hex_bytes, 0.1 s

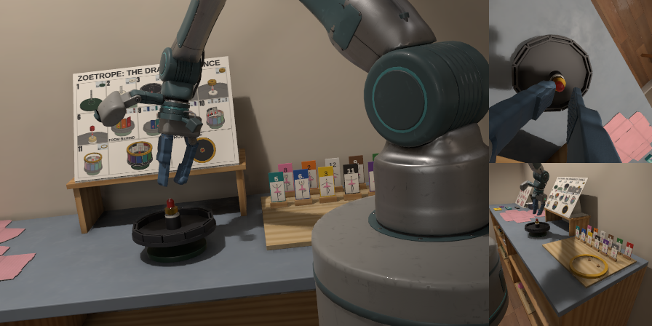R -208 303 1176, -24 96 -14, -83 -28 -48, 24. Base. Camera 1213, -3 23 97, 99 11 0

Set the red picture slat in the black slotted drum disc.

8366D776582F839762D63800800800
